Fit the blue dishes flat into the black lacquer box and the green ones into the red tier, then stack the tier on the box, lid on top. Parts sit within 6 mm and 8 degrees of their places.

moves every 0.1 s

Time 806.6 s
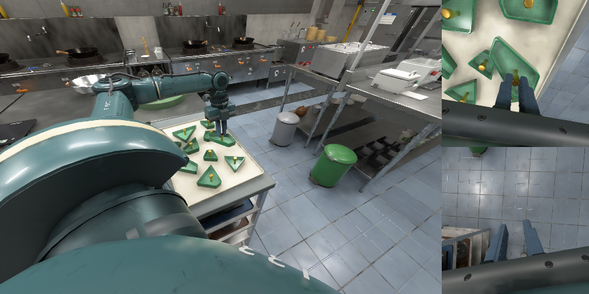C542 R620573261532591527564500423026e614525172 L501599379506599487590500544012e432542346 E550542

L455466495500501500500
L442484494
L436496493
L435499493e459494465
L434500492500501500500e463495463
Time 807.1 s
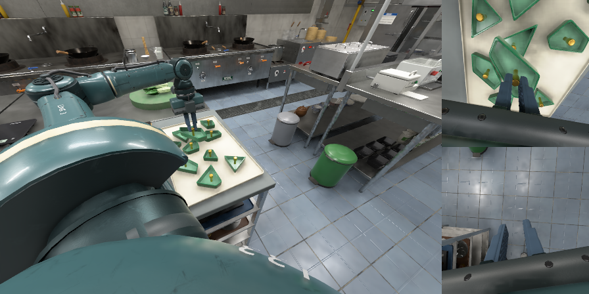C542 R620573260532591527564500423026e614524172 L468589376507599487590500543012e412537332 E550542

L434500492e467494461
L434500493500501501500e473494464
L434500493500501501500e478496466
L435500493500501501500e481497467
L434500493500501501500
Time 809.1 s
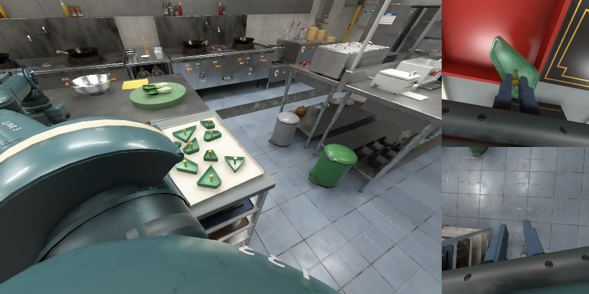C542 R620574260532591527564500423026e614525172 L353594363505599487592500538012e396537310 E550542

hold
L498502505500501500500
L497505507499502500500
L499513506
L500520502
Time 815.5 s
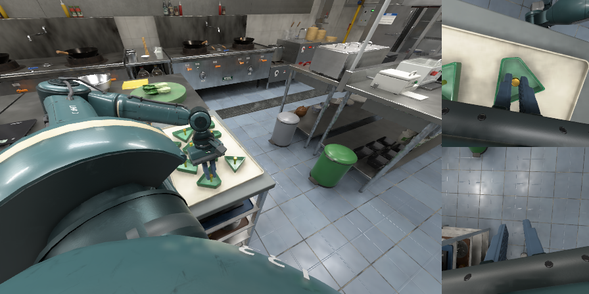C542 R620573261532591527564500423026e614525172 L490612336511597478410500456013e413539333 E550542

L500497500
L500481500
L499463501
L489451504500498500500e485501485
L476450508500493500500e477504473
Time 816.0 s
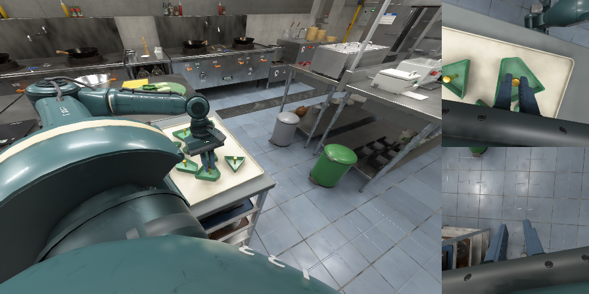C542 R620573260532591527564500423026e614525172 L488599337511597479411500454012e409539330 E550542

L458465513500480500500e467505458
L444483517499468500500e462504443
L439495519499459501500e466504438
L440499520500455501500
L443500519500454501500
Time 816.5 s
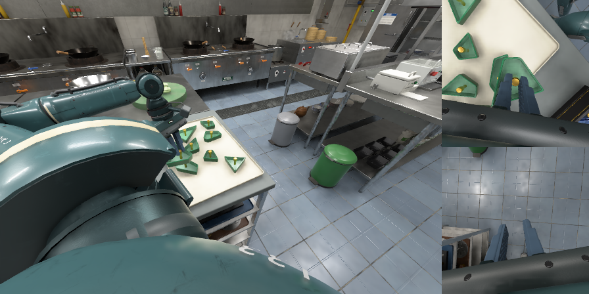C542 R620574261532591527564500423026e614525172 L462590345522597488451500413012e393542302 E550542

L445500518500454501500e487500452
L449500517500454500500e492500460
L451500516500454500500e496499467
L452500516500454501500e497499472
L453500515500454501500e499496479
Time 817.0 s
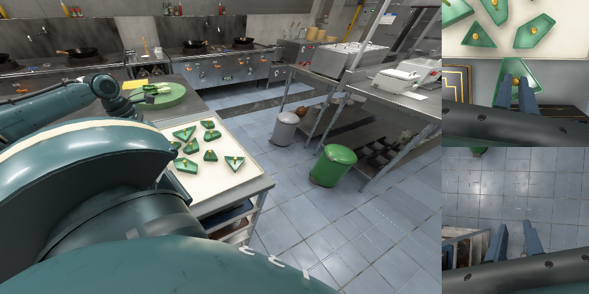C542 R620573261532591527564500423026e614525172 L435590354523597508533500406012e389541282 E550542

L453501515499454500500e499495482
L454499515500454500500e499495487
L454500514500453500500e500496492
L454500514500453500500e500496496
L454500514500454500500
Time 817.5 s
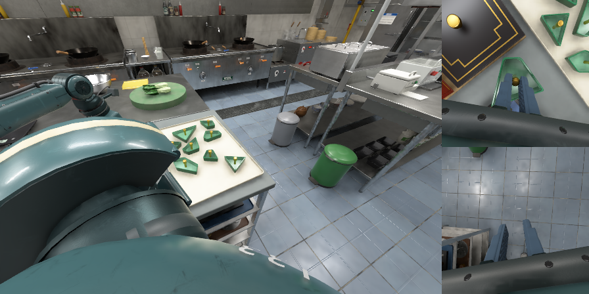C542 R620573261532591527564500423026e614525172 L410590362509597522593499463012e388539276 E550542

L453500514500454500500
L452500515500454500500
L452500515500454500500e501494517
L449500515500454500500e501497520
L447499516500454501500
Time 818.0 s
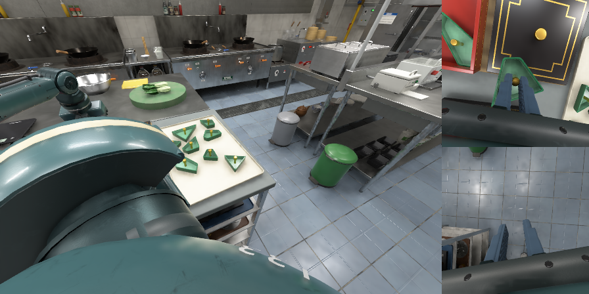C542 R620573260532591527564500423026e614524172 L387589369492597522593500537012e389534282 E550542

L443499517500453501500
L442501517500455500500
L445500516500461500500
L451499514500469501500
L458502513501475502500
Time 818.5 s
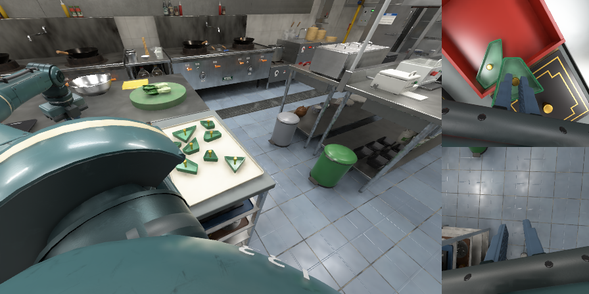C542 R620574260532591527564500423026e614525172 L359590377479597509540500592012e393535302 E550542

L468510510501482501500
L480515506500490501500
L490510503
hold
hold
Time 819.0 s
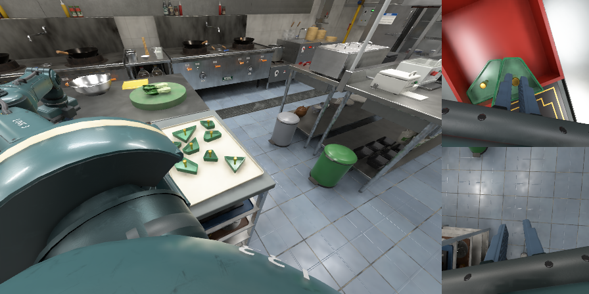C542 R620574260532591527564500423026e614525172 L347594381476597504518500598012e398538314 E550542

hold
L499502501500496500500
L497505502501493500500
L498513502
L499521500
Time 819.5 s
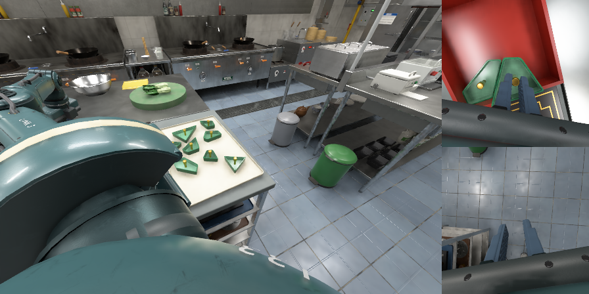C542 R620574261532591527564500423026e614525172 L346597381476597503512500599012e399539316 E550542

L500524500500500500500
L501523500
L504519498
L505516495
L504511496
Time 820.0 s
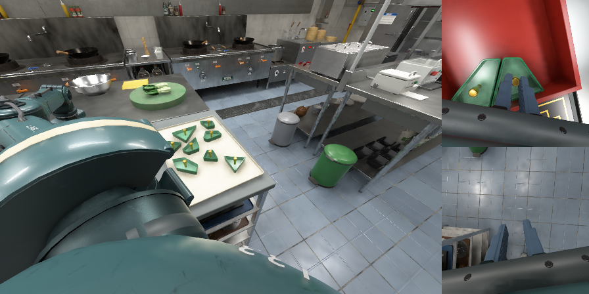C542 R620574261532591527564500423026e614525172 L347608381475597503512500599012e398544314 E550542

L501506498
hold
L500503500
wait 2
L500502500
L500501500
hold
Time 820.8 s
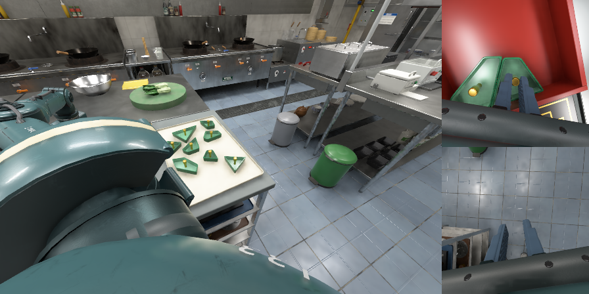C542 R620574261532591527564500423026e614525172 L347609380475597503512500599012e398544314 E550542

L500501500500500499515
L500501500500500499513
hold
hold
L500496500
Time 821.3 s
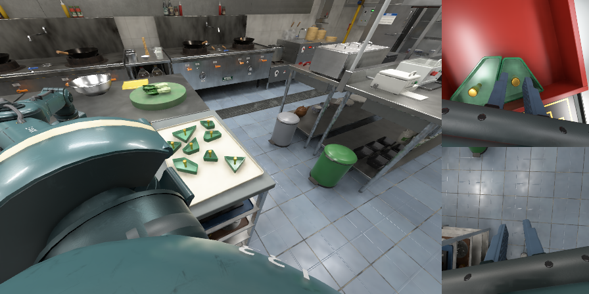C542 R620574261532591527564500423026e614525172 L347609380476597503512500599025e398544314 E550542

L500479501
L503461502500501500500
L519456507500506501500
L538463514500512501500
L553478520500521501500
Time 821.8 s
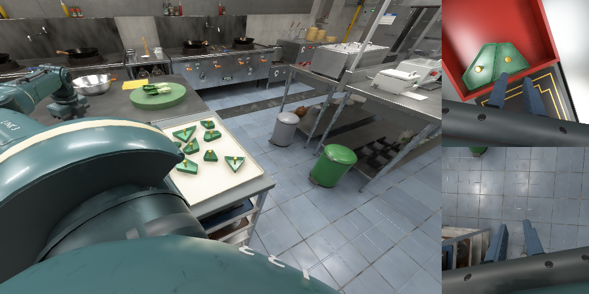C542 R620574261532591527564500423026e614525172 L358592384476597506523500597025e396536310 E550542

L562492522500528500500
L566500524500534500500
L566501524500538501500
L566501524501541501500
L567500524501543500500
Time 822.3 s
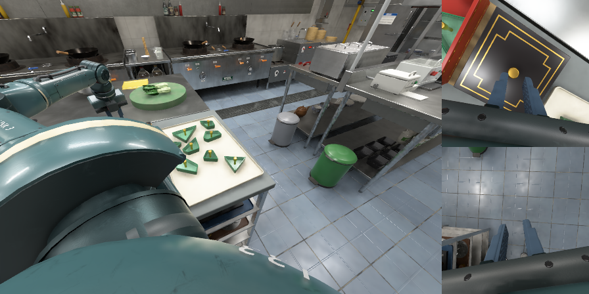C542 R620574261532591527564500423026e614525172 L391591396483596521578500562025e395535309 E550542

L566500524501545500500
L566500524501546500500e509506518
L565500523501546500500e511508520
L566500523502547500500e515507526
L566500524502547500500e519505529
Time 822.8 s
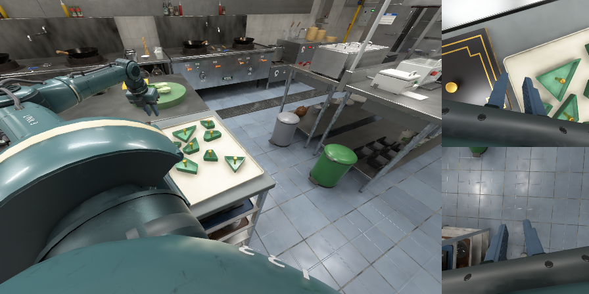C542 R620573261532591527564500423026e614524172 L426590409505596528598500482025e401537319 E550542

L564501524502545500500e524505533
L565500524502543500500
L564500523501541500500
L565500523501538499500
L564502523501534499500
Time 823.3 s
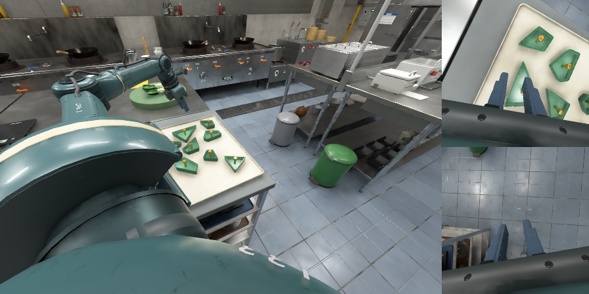C542 R620573261532591527564500423026e614524172 L461590421526595518560499420025e418539338 E550542

L561508522501530500500
L555516519501524500500
L536525513501513500500
L517528507501504500500
L503519503
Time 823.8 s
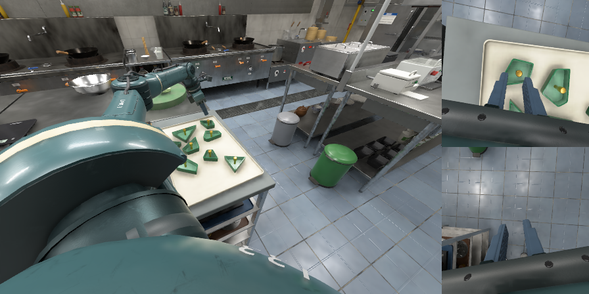C542 R620573261532591527564500423026e614524172 L481601427530595510534499406025e441543350 E550542

hold
hold
hold
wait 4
L499500500
hold
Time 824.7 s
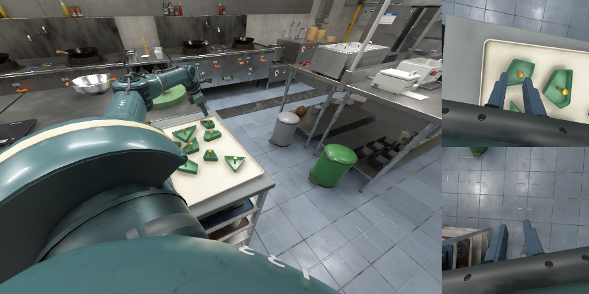C542 R620573261532591527564500423026e614525172 L481601428530595511535500406025e441543350 E550542

hold
hold
L505505497
L510511495501501500500
L510515496
L505517498
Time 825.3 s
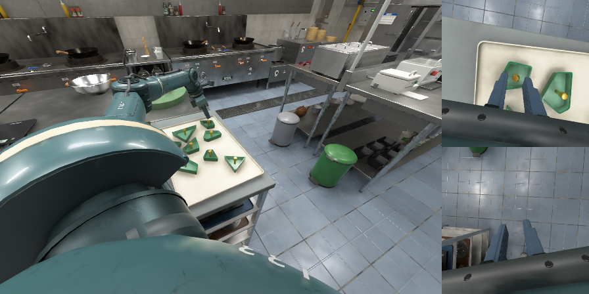C542 R620573261532591527564500423026e614525172 L484605426530595511534501406025e441544350 E550542

L503517499e503502500
L501515499
L500510500
L499506500500500500475
L500502500
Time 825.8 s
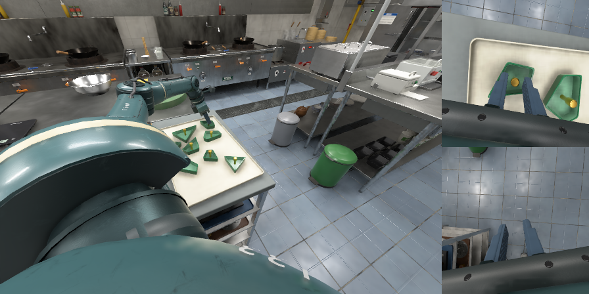C542 R620574261532591527564500423026e614525172 L484612426530595511534500406021e442546350 E550542

hold
hold
L500497500
L500482500
L500464500
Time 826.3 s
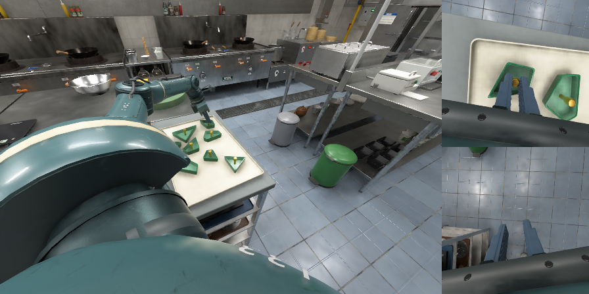C542 R620574260532591527564500423026e614525172 L484609426530595511534500406012e441545350 E550542

L494449499
L485445497500499499500
L467458494499493499500
L449475492499486500500
L438490490499480500500
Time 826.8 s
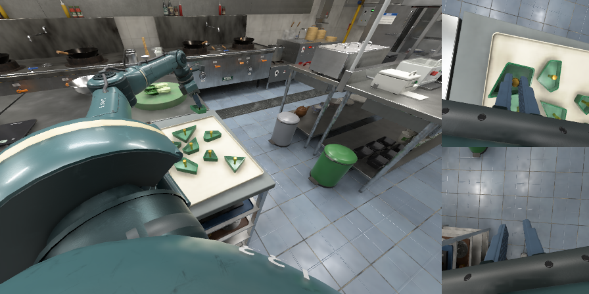C542 R620574261532591527564500423026e614525172 L471587424529595514544500410012e429539345 E550542

L436497489500477500500
L435500489500473500500
Re500500500 L436500490500472500500e467502472
L435500490500470500500
L436500489500469499500
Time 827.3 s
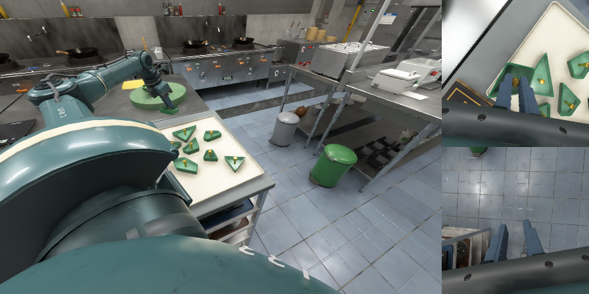C542 R620573261532591527564500423026e614525172 L440586419520594526577501437012e410539330 E550542

L435499489500468500500
L435499489500468500500
L435500490500469500500
L435500490500470500500e490501487
L434500489500471500500
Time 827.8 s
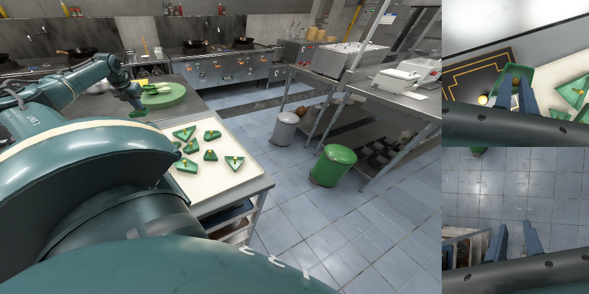C542 R620573261532591527564500423026e614524172 L403586413502594533600500495012e401538320 E550542

L435500489500472500500
L435499489500475501500
L439499490500479501500
L449500492500484501500
L464500494500489501500
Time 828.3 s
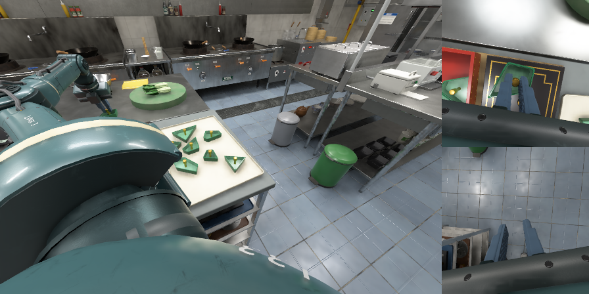C542 R620573261532591527564500423026e614524172 L373586408489595531594500534012e402538320 E550542

L481499497
L494499499
L499500500500500500500
hold
hold
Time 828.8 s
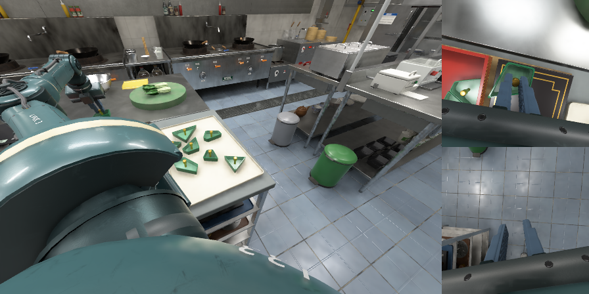C542 R620573261532591527564500423026e614524172 L365586407486595530591500541012e403538321 E550542

hold
hold
B495501500
B483504501
B468509502
B457512502
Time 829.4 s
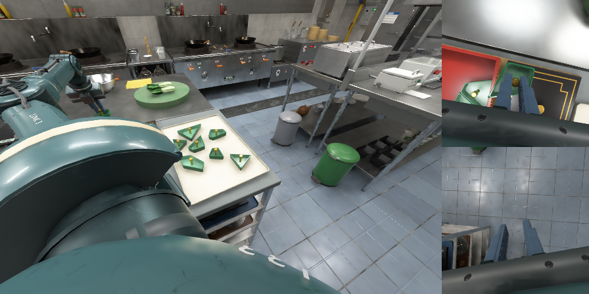C542 R620574261532591527564500423026e616524173 L365586407486595530591501541012e405538322 E550542

B453513502
L500500500 B459510502
B473507501
hold
hold
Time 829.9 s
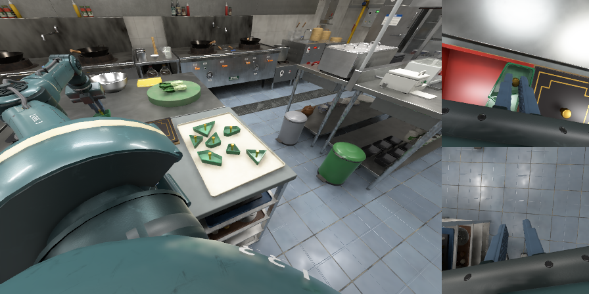C542 R620573261533591527564500423026e614524172 L366586407487595530591500541012e403538322 E550542

hold
hold
hold
hold
hold
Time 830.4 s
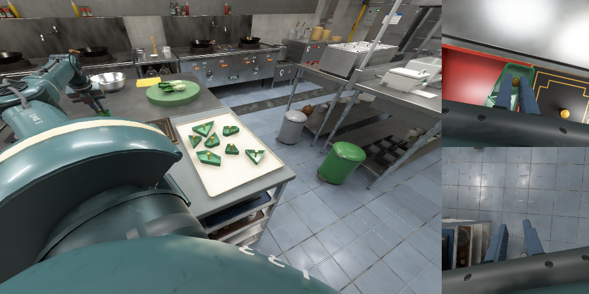C542 R620573260532591527564500423026e614524172 L366586407487595530591500541012e403538321 E550542

hold
L499507498
L498515497
L497520496
L497521495
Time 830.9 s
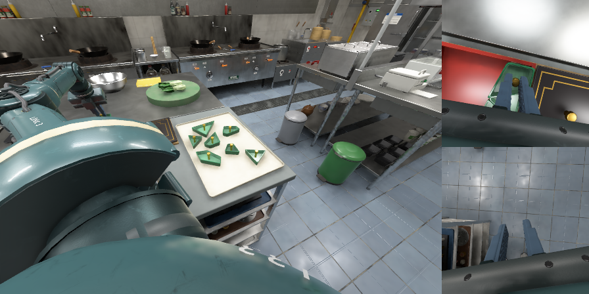C542 R620573261532591527564500423026e614524172 L365593406486595530591500541012e402539320 E550542

L498523497500501499500
L500525499
L500525500500500500500
L501523500
L503519502
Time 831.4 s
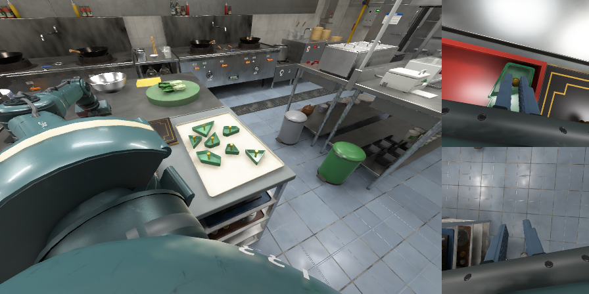C542 R620573261532591527564500423026e614524172 L364604405487594530592500540012e402544320 E550542

L505516504
L504511503
L501506501
L500502499
L500502499
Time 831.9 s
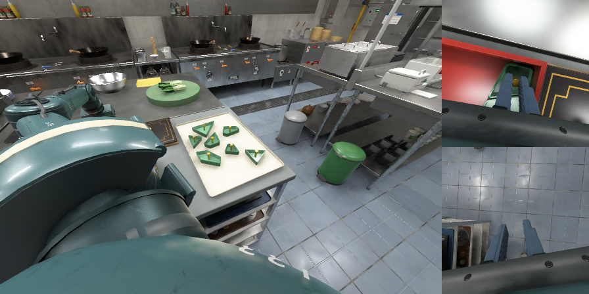C542 R620573261532591527564500423026e614524172 L366609407487594530592500540012e403545322 E550542

hold
hold
L499501501
hold
L499501501
L500501501500500500514
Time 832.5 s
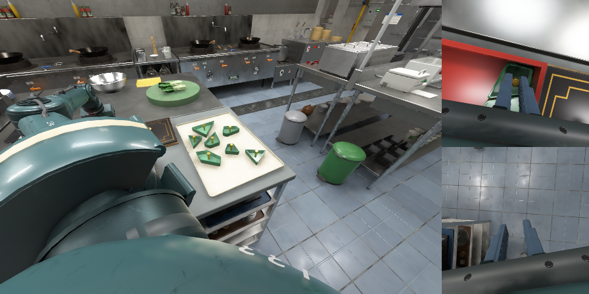C542 R620573261532591527564500423026e614524172 L366609407487594530592500540012e404545323 E550542

L500501500500500500513
hold
hold
L500496500
L500480501
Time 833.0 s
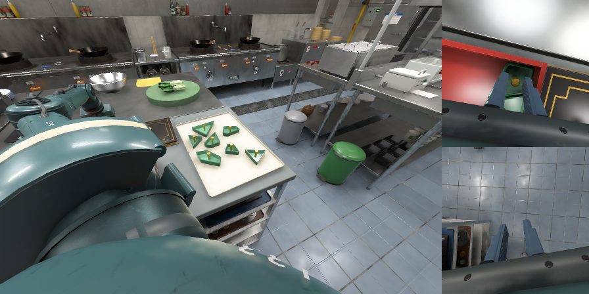C542 R620573261532591527564500423026e614524172 L366608407487594530592500540025e404545322 E550542

L503464501
L518457501499499499500
L535460501498498499500
L551475502497497498500
L561492502495496497500
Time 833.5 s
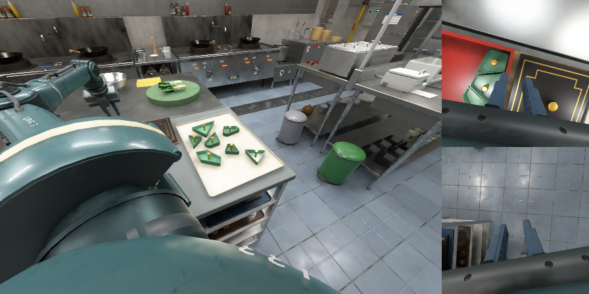C542 R620573261532591527564500423026e614524172 L382590407488596526590500543025e401538318 E550542

L566500502494495496500
L567501502493495496500
L567501501493494496500
L567501502493494495500
L566501502492494494500
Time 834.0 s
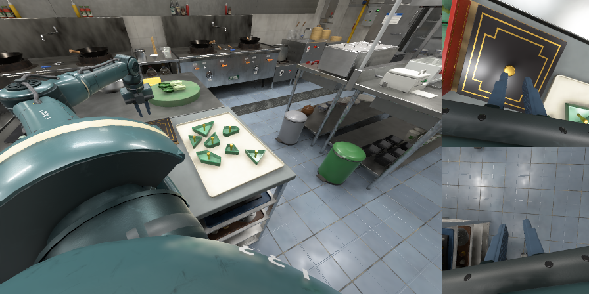C542 R620573261532591527564500423026e614524172 L416591408492599514585500553025e405537325 E550542

L566501502492493494500
L566501501492493494500
L565500501492493494500
L566500502492493494500
L566500502493493494500
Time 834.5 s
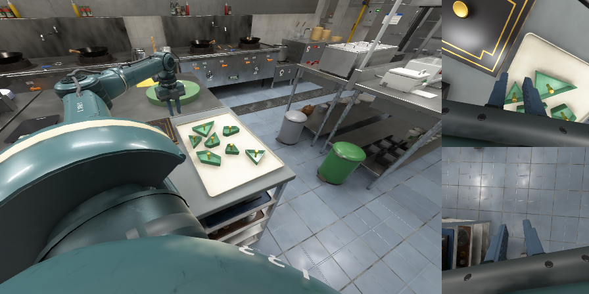C542 R620573261532591527564500423026e614524172 L451591409501600499577500563025e419539339 E550542

L565500502493493494500
L565500501494493494500
L566500502494493494500e538501520
L566501502494494494500e541500518
L566500503495495494500e544500516
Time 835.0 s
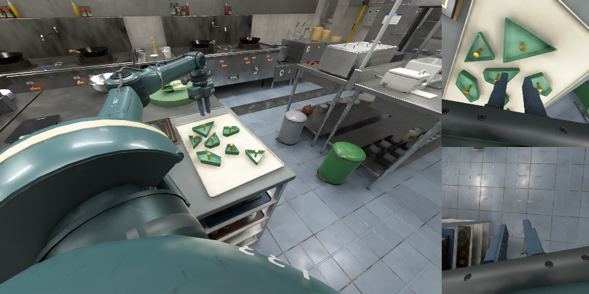C542 R620574260532591527564500423026e614524172 L486591409512599488569500572025e439540349 E550542

L565501502496495495500e545502512
L562508502497496495500e545503510
L554518502498497496500
L535526502499498498500
L516527501
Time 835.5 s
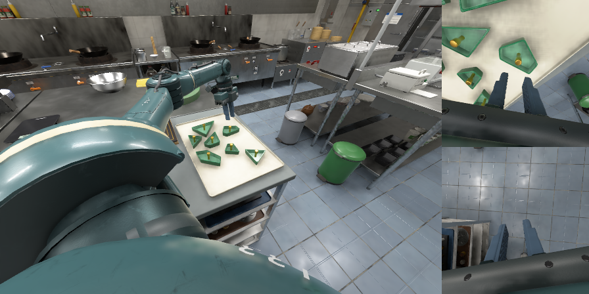C542 R620573260532591527564500423026e613524172 L512598410519597484565500576025e461543354 E550542

L504518500
hold
hold
hold
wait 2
L501500501
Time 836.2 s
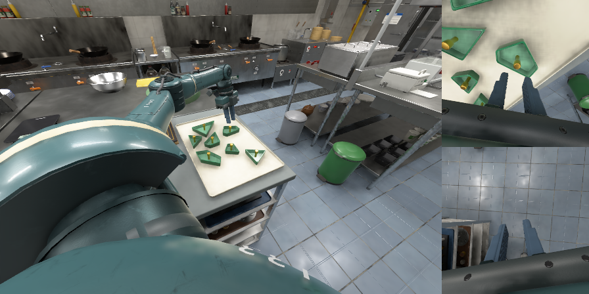C542 R620573261532591527564500423026e614524172 L512601410519597485565499576025e462545354 E550542

hold
hold
hold
L498510500
L497520501500500501500
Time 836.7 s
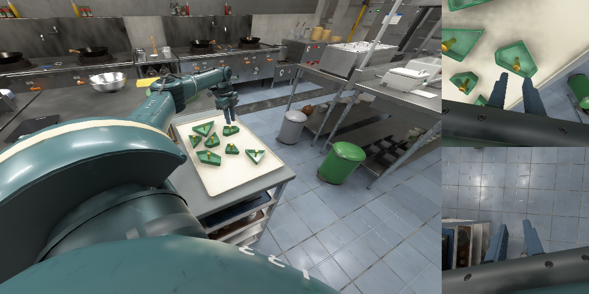C542 R620573261532591527564500423026e614524172 L512603410519597485565499576025e463545354 E550542

L497524501
L499520501
L499513500
L500506501500500500475
L500502500
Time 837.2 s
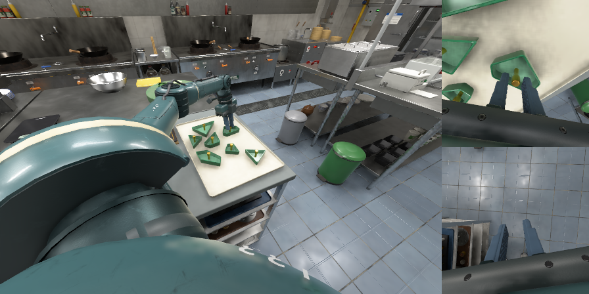C542 R620573261532591527564500423026e614524172 L512611410518597484565500576022e465549354 E550542

L500501500
hold
L500498500
L500483500
L498465499
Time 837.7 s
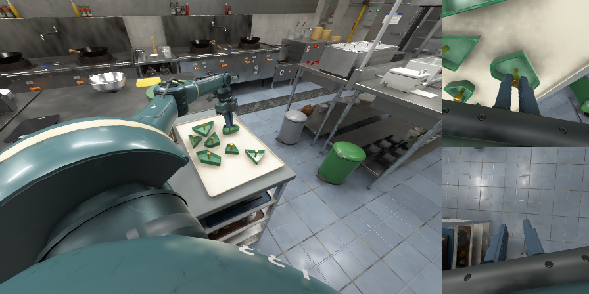C542 R620573260532591527564500423026e614524172 L512607410518597484565500576012e465548354 E550542

L489451496500501499500
L476450492500503500500
L458465487499507500500
L445484483499511500500e448491490
L438495481499514500500
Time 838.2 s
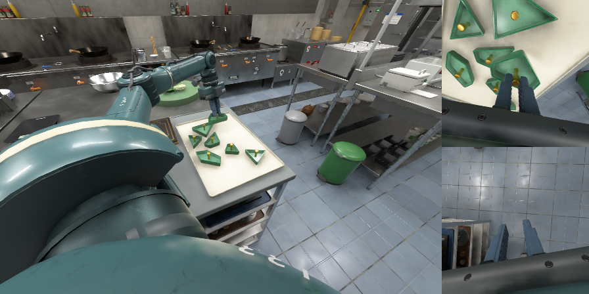C542 R620573261532591527564500423026e614524172 L492590405516597483573500568012e445541351 E550542

L438499480499516500500
L437501479499517500500
L437501480500518500500
L437500480500520501500
L438499480500521501500
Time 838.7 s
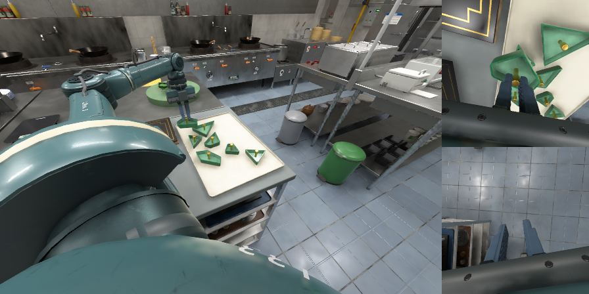C542 R620573261532591527564500423026e614524172 L459590394510597478592500540012e422539340 E550542

L437500480500521501500
L437500481500522500500
L437500481499523501500
L438500481499522501500e477498475
L438500481500522501500e478498472
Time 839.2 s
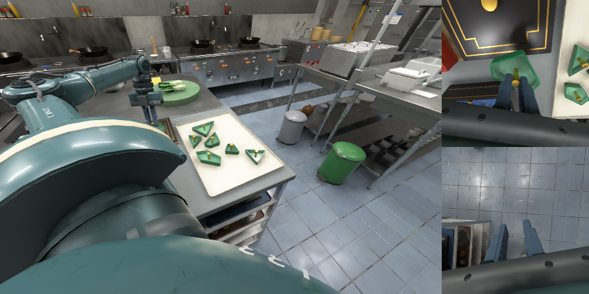C542 R620573261532591527564500423026e614524172 L429590385501597476600500505012e406537326 E550542

L438500481500523500500e480496472
L437499481500523501500e483496475
L437499481500523501500
L437499481500522501500
L437500481500521501500
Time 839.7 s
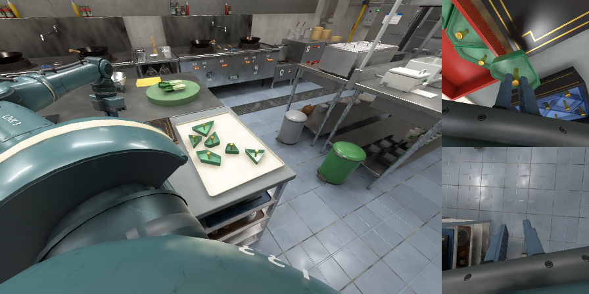C542 R620573261532591527564500423026e614524172 L393589375491597477593500462012e397534312 E550542

L438500482500520501500
L437499481500520501500
L438499481500518501500
L437499481500517501500
L438499481500516501500
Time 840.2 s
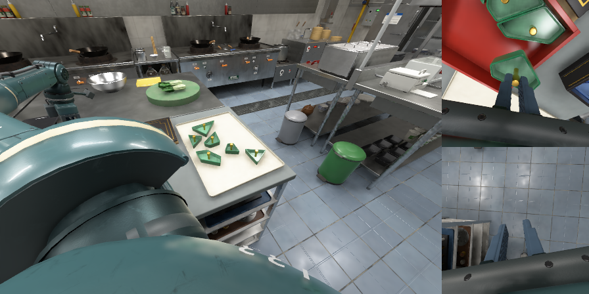C542 R620573261532591527564500423026e614524172 L363589366485597481577500436012e394532304 E550542

L442501482500513501500
L455506487500509501500
L472512492500506501500
L487510497
hold
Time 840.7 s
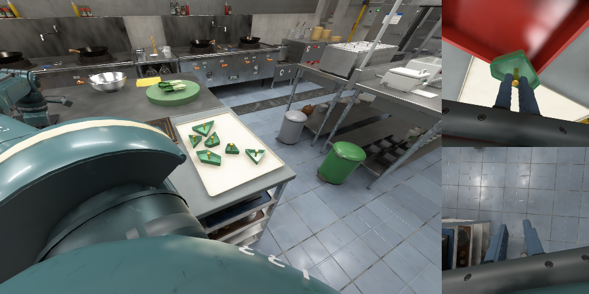C542 R620573260532591527564500423026e614524172 L343593359482597484567500425012e394535305 E550542

hold
hold
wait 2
L502502503501499499500
L503505506
L502514505
